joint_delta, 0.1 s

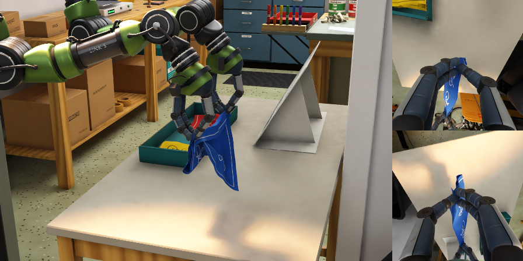R joints -18 18 91 -14 -71 -158, 619 -76 217, 0 0 -100, -100 7 0, 0, tips 0 -8 146, 12 5 147, -12 4 147. L joints -12 18 91 -11 -70 -164, 631 121 218, 0 0 -100, 100 6 0, 0, tips 0 7 147, 12 -4 147, -12 -5 148. Torso joints 770. Base. Camera 1007 -1136 621, -32 89 -34, 94 33 -1

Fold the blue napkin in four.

R524514527531468448500t500509496i500492497m500494497 L487518524511460480500t500490495i500507497m500508496 B500500500
